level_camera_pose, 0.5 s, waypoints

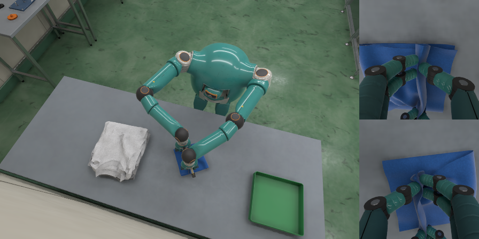R 34 1172 416, 7 100 1, 97 -7 24, 0, tips 0 -7 143, 12 8 145, -12 10 145. L 68 1174 307, 7 100 2, -97 7 -24, 0, tips 0 8 143, 12 -8 146, -12 -9 145. Base. Camera 1218, 1 88 47, 100 -1 0
R509793354507600501597493524000t500500500i500500500m500500500 L517793327507600502403507476000t500500500i500500500m500500500 B500500500

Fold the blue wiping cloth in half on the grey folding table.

R514785356502600501597498524000t500507497i500494498m500493497 L522786328505600501403505476000t500491496i500506497m500506497
